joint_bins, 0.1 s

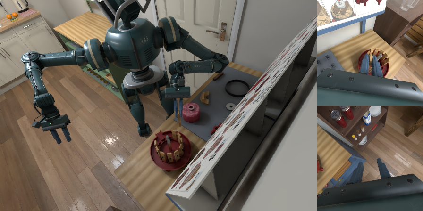R joints 41 104 -48 120 81 -54 33, 407 -469 1059, 49 -6 -87, -13 -99 0, 40. L joints 56 40 -54 127 34 -82 50, 500 95 1098, 74 -27 -62, -35 -94 0, 9. Torso joints 459. Base. Camera 924 -15 1701, -64 5 -76, 26 95 -16

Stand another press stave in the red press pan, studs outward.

128 128 128 128 128 128 128 93 128 120 124 123 129 136 120 0 128 128 128 128
